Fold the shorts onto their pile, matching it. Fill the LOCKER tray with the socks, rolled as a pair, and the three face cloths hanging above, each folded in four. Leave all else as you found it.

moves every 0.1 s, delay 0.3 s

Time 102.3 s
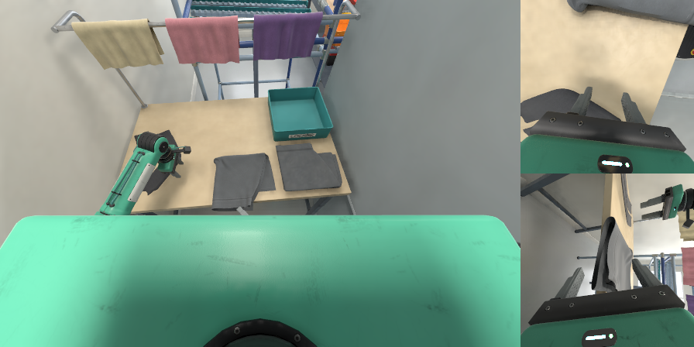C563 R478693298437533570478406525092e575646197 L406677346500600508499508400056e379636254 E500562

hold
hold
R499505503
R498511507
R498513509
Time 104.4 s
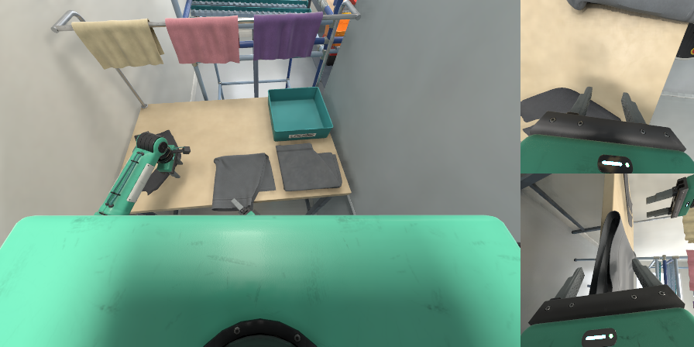C563 R470698310436531570478405522086e567651209 L406677346500600508499508400056e379636254 E500562

hold
hold
hold
R501498499500500500460
R500497500
R500497501
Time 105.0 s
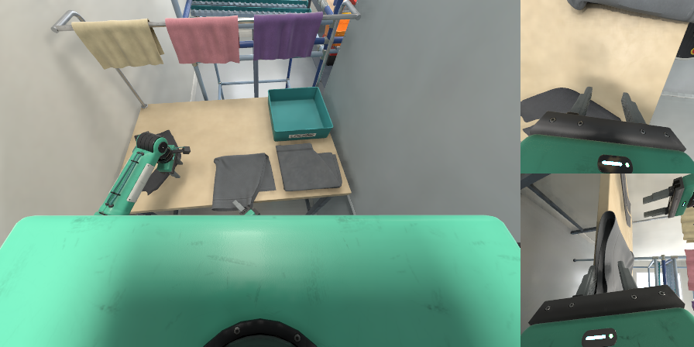C563 R470697311436531570479405523040e568651209 L406677346500600508499508400056e379636254 E500562

R500497500
R500496500
R500496501
hold
hold
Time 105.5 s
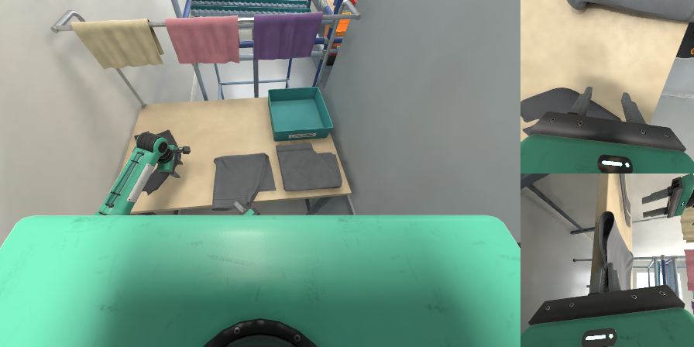C563 R470695311436531570479405523005e569651210 L405678346499600508499508400056e379636254 E500562

R501499499
hold
R501498499
R501493500499501499500
R500488502498501497500
R500486502497501497500
R501487502496502497500
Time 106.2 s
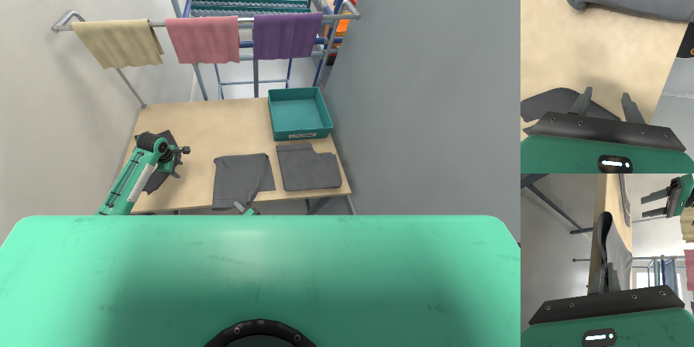C563 R470694312436532570479405523005e569651211 L406677346500600508499508400056e379636254 E500562

R501486502496502497500
R501487501497501497500
R501492500
hold
hold
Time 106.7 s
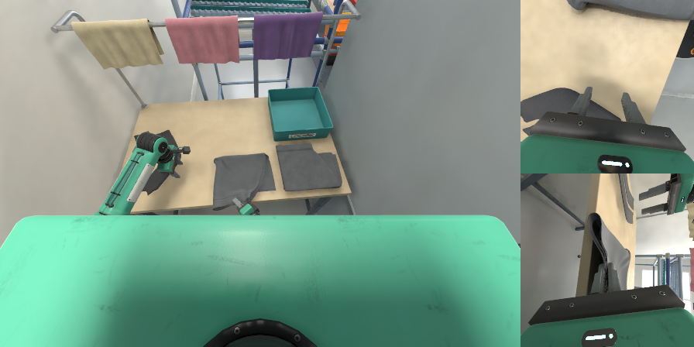C563 R470687313440540570474408530005e574652217 L405678346500600508499508400056e379636254 E500562

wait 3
R500489506496500501500
R500480511491500502500e512503532
R500476513489499502500e513502538
R499477511489499502500
R499476510490499502500
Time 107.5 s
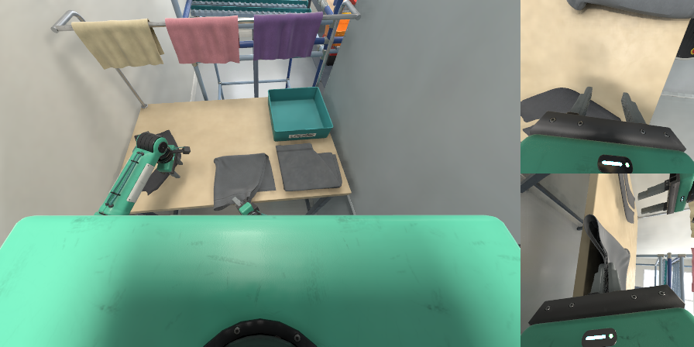C563 R470685314441542569474409532005e577653221 L406677346500600508499508400056e379636254 E500562

R499476511490498502500
R498477516490499501500
R498478521489500500500
R499478523489500500500
R499477524490500499500
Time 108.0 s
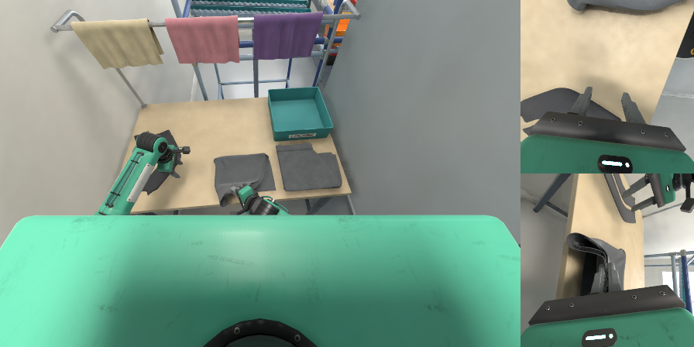C563 R469672321438552558476416549005e582653239 L405677346500600508499508400056e378636254 E500562

R499478524490500499500
R499478523490500499500
R499477523490500499500
R499478524490500499500
R499483526491500499500
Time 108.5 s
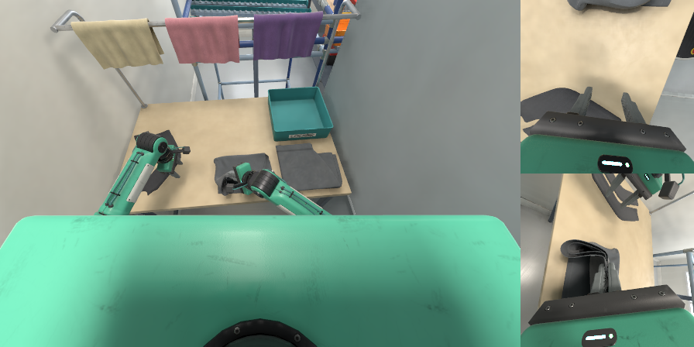C563 R468661333438563547476428565005e578650260 L405677346499600508499508400056e378636253 E500562

R498487527492500500500
R499489527493500500500
R499489527493500500500e485488525
R499490528493500499500
R498490527493500499500
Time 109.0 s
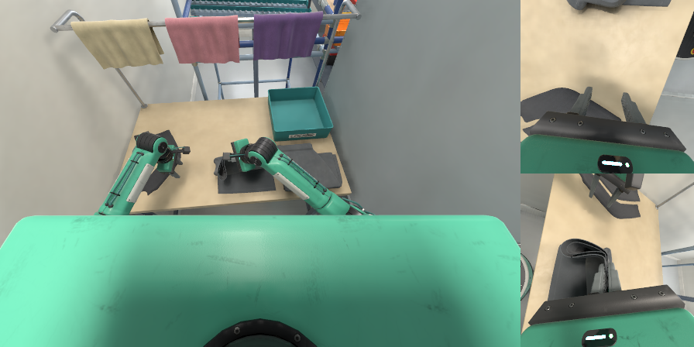C563 R467652347439571535475441576005e572645278 L406677346499600508499508400056e379636253 E500562

R499490528494501499500
R499491525494501500500
R500493515496500500500
hold
hold
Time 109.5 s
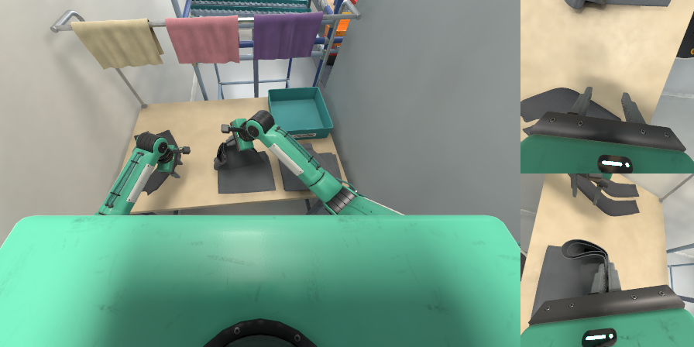C563 R466647363440576525474451583005e565637292 L406678345499600508499508400056e379636253 E500562

hold
R501499499
hold
hold
hold
